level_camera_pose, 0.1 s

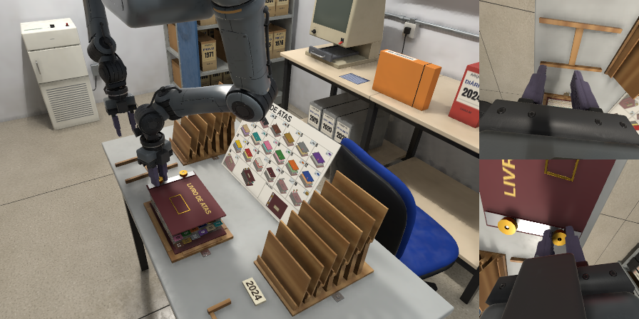R -248 662 861, 0 100 0, -60 0 -80, 23. L -397 611 1071, 7 99 -13, 88 0 48, 41. Base. Camera 773, 0 57 82, 100 0 0
R438666465500600500440500420023 L401653518507599487588500548041 B500500500

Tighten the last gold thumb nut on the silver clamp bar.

R438666466500600500424500435000
